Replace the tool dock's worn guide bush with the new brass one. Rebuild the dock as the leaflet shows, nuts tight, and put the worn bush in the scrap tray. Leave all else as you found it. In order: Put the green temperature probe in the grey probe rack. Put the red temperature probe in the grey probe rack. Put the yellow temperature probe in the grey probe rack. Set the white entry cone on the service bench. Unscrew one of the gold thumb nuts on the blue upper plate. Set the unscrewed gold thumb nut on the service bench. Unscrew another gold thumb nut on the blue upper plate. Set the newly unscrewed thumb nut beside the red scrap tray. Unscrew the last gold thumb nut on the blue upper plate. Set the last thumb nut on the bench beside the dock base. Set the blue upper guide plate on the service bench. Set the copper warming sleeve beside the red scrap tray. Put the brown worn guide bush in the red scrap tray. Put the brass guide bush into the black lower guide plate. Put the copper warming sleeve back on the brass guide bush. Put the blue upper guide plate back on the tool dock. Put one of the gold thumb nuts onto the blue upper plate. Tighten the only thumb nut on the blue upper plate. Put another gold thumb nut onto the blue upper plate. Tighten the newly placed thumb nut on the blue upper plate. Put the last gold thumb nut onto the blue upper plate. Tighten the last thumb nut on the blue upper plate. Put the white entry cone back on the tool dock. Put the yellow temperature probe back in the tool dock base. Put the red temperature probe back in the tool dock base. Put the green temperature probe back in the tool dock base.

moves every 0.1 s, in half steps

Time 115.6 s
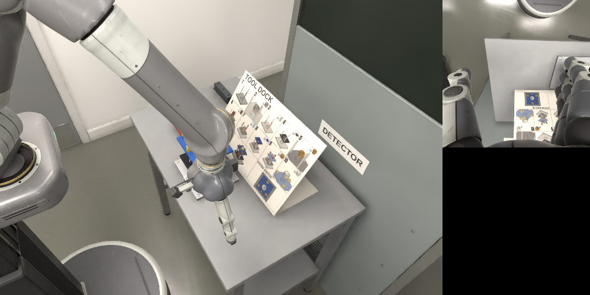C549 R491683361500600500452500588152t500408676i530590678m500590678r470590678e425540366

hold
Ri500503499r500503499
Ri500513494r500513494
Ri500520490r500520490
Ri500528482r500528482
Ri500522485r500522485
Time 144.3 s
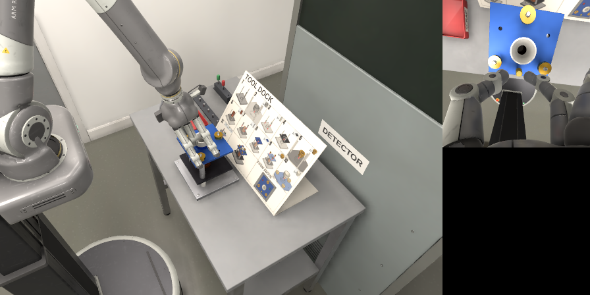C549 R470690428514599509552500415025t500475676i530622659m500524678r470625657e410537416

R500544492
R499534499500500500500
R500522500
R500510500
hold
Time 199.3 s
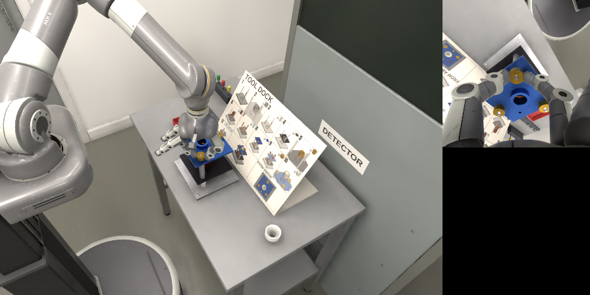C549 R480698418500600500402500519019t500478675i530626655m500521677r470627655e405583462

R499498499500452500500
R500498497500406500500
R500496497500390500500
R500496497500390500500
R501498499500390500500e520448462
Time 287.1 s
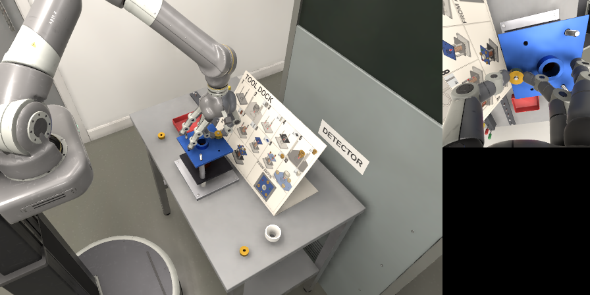C549 R494698441500600500404500473019t500477675i530599675m500520677r470614666e412577458

Ri500516490m500461480r500513489
Ri500520487r500518485
Ri500519487
Ri500515488
Ri500511491r500499501
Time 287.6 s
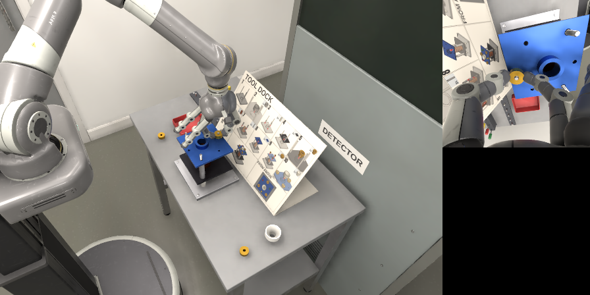C549 R494698441500600500404500474019t500478675i530619662m500521677r470630651e412577458

Rr500496504
hold
hold
hold
R500498500500450500500
R501498499500400500500
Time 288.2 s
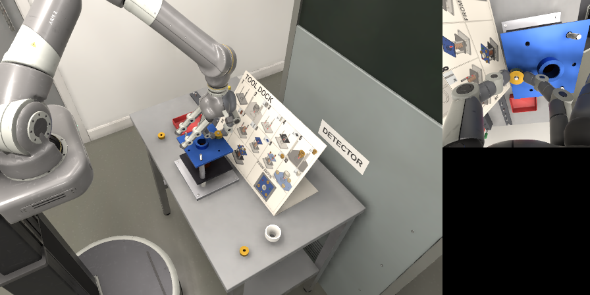C549 R494698441500600500409500459019t500478675i530625657m500521677r470627655e413575456

R501498499500384500500
R501498499500384500500
R501498499500386500500
R501498499501386499500
R501498499501386499500
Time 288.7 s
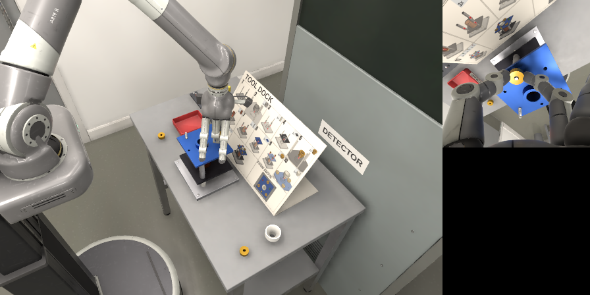C549 R494698441500600500496500400019t500478675i530625657m500521677r470627655e421562444

R501498499500384500500
R501498499500384500500e527474458
R501498499500386500500
R503498500500386500500
R503498500501386501500
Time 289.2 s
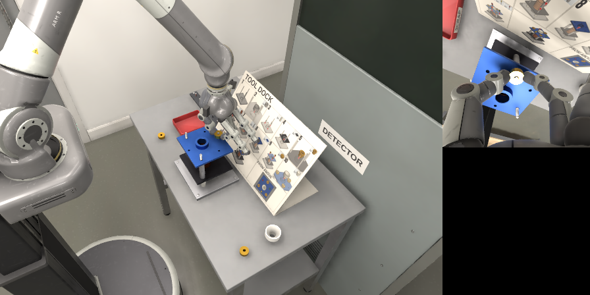C549 R494698441500600499588499453019t500478675i530625657m500520677r470627655e428555432

R503498500501386501500
R503498500500386500500
R503498500500386500500
R503498500501384501500
R503498500501386501500
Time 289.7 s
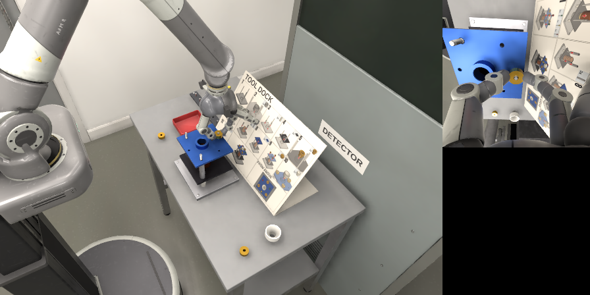C549 R494697441500600500581500558019t500477675i530625657m500520677r470627655e436551419

R503498500500386500500
R501498501500384500500e519496468
R501498501500384500500
R501498501500386500500
R501498501500386500500
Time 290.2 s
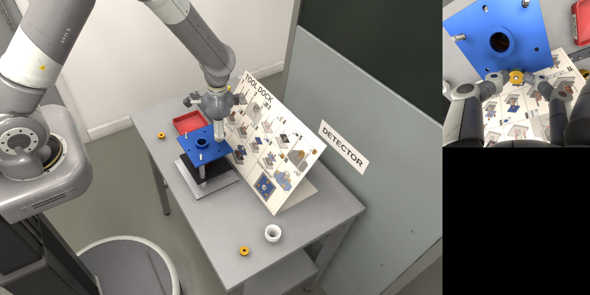C549 R494697441500600500484500599019t500477675i530625657m500520677r470627655e442550409

R501498501500386500500
R500498500499386501500
R500498500499386501500
R500498500500386503500
R500496497501386501500
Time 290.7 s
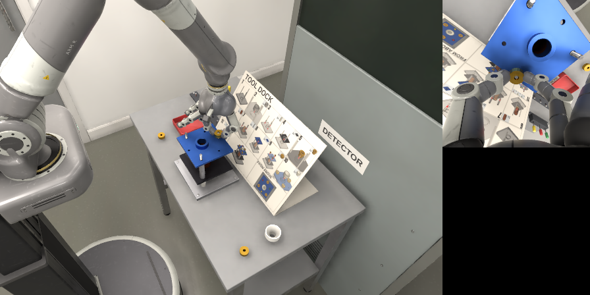C549 R494697441500600500404500529019t500478675i530625657m500520677r470627655e448551399

R499496499500394500500e514504471
R500498500500434500500
hold
hold
hold
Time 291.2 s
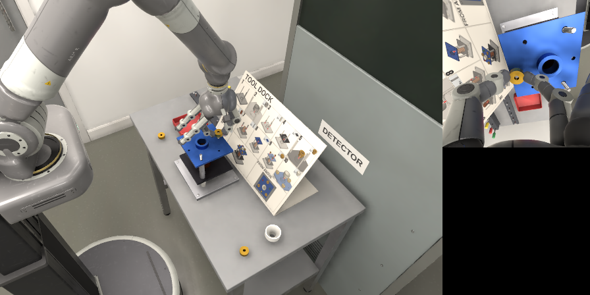C549 R494696441500600500403500477019t500478675i530625657m500521677r470627655e450551394

R499496499
R499490499
R500480500
R497470500500498500500
R489460502500492500500
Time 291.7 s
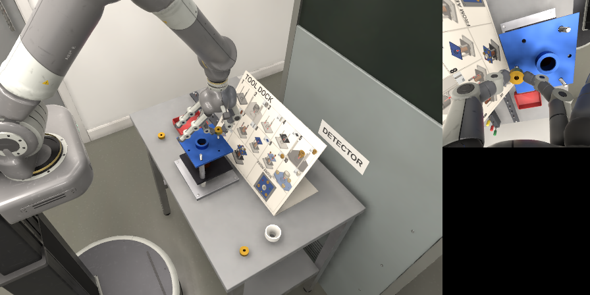C549 R494692441500600500403500478019t500478675i530625657m500521677r470627655e448549393

R474458508499482501500
R449470518499462501500
R424490527500444500500
R407516533500432500500e502500487
R400536534500426500500e527516485
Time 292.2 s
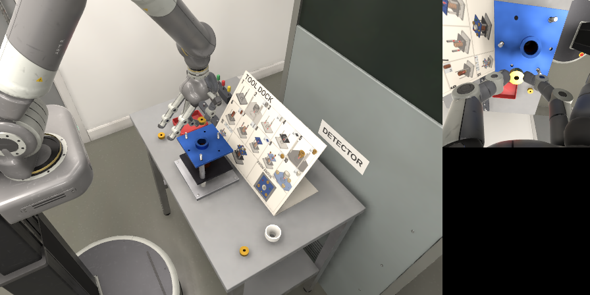C549 R478687447500600500420500440019t500478675i530625657m500521677r470627655e442545390

R404550532501430501500e532526505
R408560534501434501500e529530533
R413572533499438501500
R421580527500442500500
R433590522501450501500
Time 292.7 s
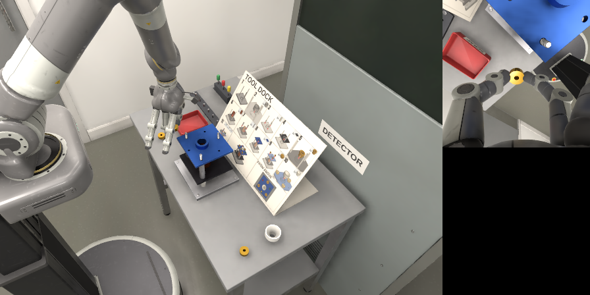C549 R453705455500600500471500404019t500478675i530625657m500521677r470627655e450553401

R443596518501458501500
R457598516500468500500
R470596512501480499500
R483578505501490499500
R494554500500496500500
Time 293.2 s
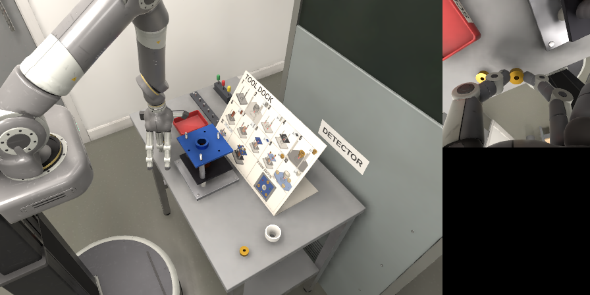C549 R442731459499600500498500400019t500478675i530625657m500521677r470627655e453570423

R501534499
R501524499
R501512501
R500506500
R501504499501500499500
